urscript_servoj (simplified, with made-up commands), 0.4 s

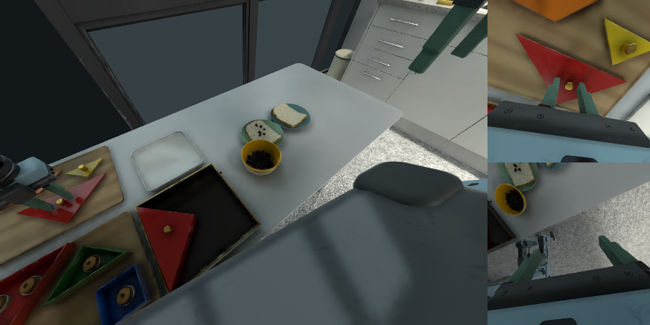R joints 57 118 5 114 127 -105 24, 323 -446 332, 0 0 -100, 0 -100 0, 110. L joints 125 50 -99 86 -88 82 55, 581 327 36, 0 -1 -100, 32 -95 1, 34. Torso joints 301. Base. Camera 211 -33 441, 52 -26 -81, -45 -89 0
right: servoj([0.9920, 2.0647, 0.0957, 1.9816, 2.2220, -1.8272, 0.4187])
right: rq_move(0)
left: servoj([2.1885, 0.8662, -1.7353, 1.5093, -1.5365, 1.4228, 0.9634])
left: rq_move(177)
set_torso([0.301])
set_base([0.000, 0.000, 0.0000])

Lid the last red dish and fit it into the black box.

right: servoj([0.9921, 2.0681, 0.0999, 1.9773, 2.2257, -1.8299, 0.4167])
left: servoj([2.2058, 0.8637, -1.7695, 1.5127, -1.5256, 1.3997, 0.9663])
set_torso([0.299])
